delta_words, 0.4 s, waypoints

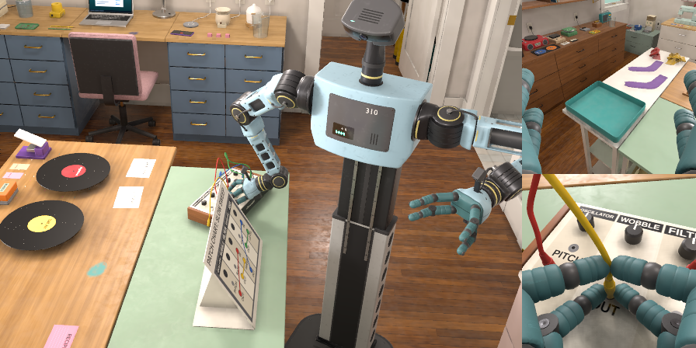R -97 1292 1837, -88 46 7, 10 4 99, 0, tips 19 -7 110, 19 9 109, -19 11 129, -19 -9 128. L 388 744 965, -81 15 -56, -57 0 82, 112, tips 19 66 131, 19 -66 131, -19 -66 131, -19 66 131. Base. Camera 1374, 1 54 84, 100 -2 0

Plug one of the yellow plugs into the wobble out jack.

R left 1 up 3 tipaway 0t500504497i500494497m500491497r500509496 L left 1 away 1 B500500500
